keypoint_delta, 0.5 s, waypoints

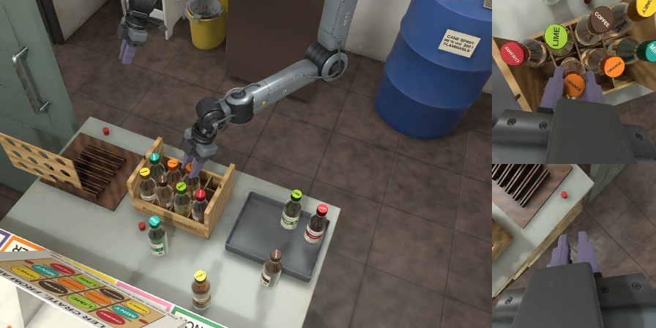R -329 1009 1167, -34 92 -21, -52 0 85, 15. L -95 1086 787, -28 94 -20, -61 -1 79, 29. Base. Camera 2134, 5 80 60, 100 -6 0

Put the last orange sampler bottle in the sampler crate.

R500500500 L499517500509501492494501510 B500500500
